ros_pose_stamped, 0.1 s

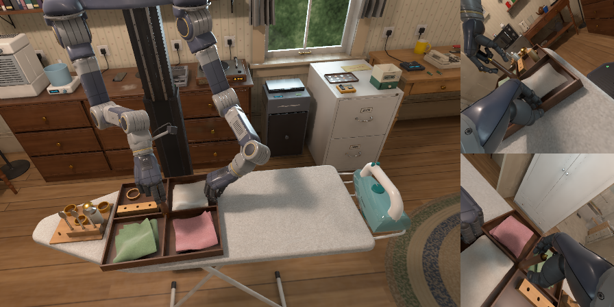R 506 57 1000, 0 0 -100, 97 24 0, 38, tips 15 20 125, 23 74 125, 6 73 125, -10 40 66, -21 39 60. L 447 234 906, 0 -14 -99, 1 99 -14, 1, tips 15 -39 124, 21 -55 126, 3 -55 125, -13 -56 121, -27 -50 109. Base. Camera 1123 263 1649, -77 3 -64, 8 100 -5
right_pose: {position: {x: 0.5058, y: 0.0568, z: 0.9998}, orientation: {x: -0.615, y: -0.788, z: 0.002, w: 0.001}}
right_gripper: {position: 0.0384}
right_thumb: {thumb_x: 0.0152, thumb_y: 0.0199, thumb_z: 0.1246}
right_index: {index_x: 0.0232, index_y: 0.0736, index_z: 0.1252}
right_middle: {middle_x: 0.0063, middle_y: 0.0730, middle_z: 0.1250}
right_ring: {ring_x: -0.0098, ring_y: 0.0403, ring_z: 0.0658}
right_little: {little_x: -0.0210, little_y: 0.0388, little_z: 0.0596}
left_pose: {position: {x: 0.4466, y: 0.2339, z: 0.9059}, orientation: {x: 0.003, y: 0.997, z: -0.071, w: 0.001}}
left_gripper: {position: 0.0007}
left_thumb: {thumb_x: 0.0146, thumb_y: -0.0393, thumb_z: 0.1244}
left_index: {index_x: 0.0207, index_y: -0.0548, index_z: 0.1263}
left_middle: {middle_x: 0.0033, middle_y: -0.0552, middle_z: 0.1252}
left_ring: {ring_x: -0.0133, ring_y: -0.0558, ring_z: 0.1213}
left_little: {little_x: -0.0269, little_y: -0.0503, little_z: 0.1086}
base: {forward: 0.0000, left: 0.0000, turn_left: 0.000}

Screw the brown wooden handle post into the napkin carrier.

right_pose: {position: {x: 0.5054, y: 0.0561, z: 0.9991}, orientation: {x: -0.450, y: -0.893, z: 0.002, w: 0.001}}
right_gripper: {position: 0.0383}
right_thumb: {thumb_x: 0.0151, thumb_y: 0.0200, thumb_z: 0.1246}
right_index: {index_x: 0.0231, index_y: 0.0741, index_z: 0.1255}
right_middle: {middle_x: 0.0063, middle_y: 0.0732, middle_z: 0.1250}
right_ring: {ring_x: -0.0099, ring_y: 0.0403, ring_z: 0.0660}
right_little: {little_x: -0.0211, little_y: 0.0393, little_z: 0.0592}
left_pose: {position: {x: 0.4462, y: 0.2334, z: 0.9055}, orientation: {x: 0.004, y: 0.997, z: -0.071, w: 0.001}}
left_gripper: {position: 0.0000}
left_thumb: {thumb_x: 0.0175, thumb_y: -0.0603, thumb_z: 0.1154}
left_index: {index_x: 0.0199, index_y: -0.0408, index_z: 0.1209}
left_middle: {middle_x: 0.0037, middle_y: -0.0510, middle_z: 0.1232}
left_ring: {ring_x: -0.0132, ring_y: -0.0557, ring_z: 0.1221}
left_little: {little_x: -0.0270, little_y: -0.0495, little_z: 0.1089}
